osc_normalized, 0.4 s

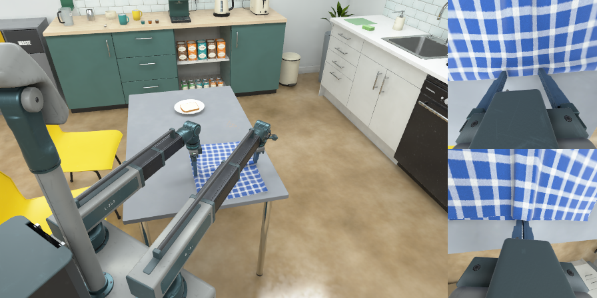R 890 -41 755, 17 17 -97, 68 70 24, 2. L 671 185 748, 0 0 -100, -71 -70 0, 70. Camera -264 -586 1763, 68 43 -59, 54 -84 0

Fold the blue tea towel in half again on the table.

[0.003, 0.000, -0.018, 0.000, 0.000, 0.000, 0.95, -0.004, -0.001, -0.022, 0.000, 0.000, 0.000, -0.75]
